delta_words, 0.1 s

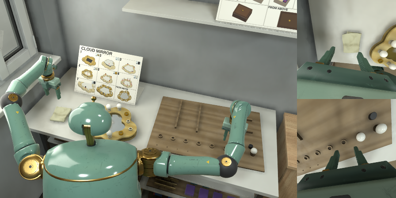R 437 1068 951, -1 100 0, 91 1 -41, 46. L -518 1022 1227, 1 100 0, 92 0 -40, 70. Base. Camera 1163, 1 65 76, 100 -2 0

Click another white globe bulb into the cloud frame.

R right 45 down 8 near 5 tipright 1 L right 0 B500500500
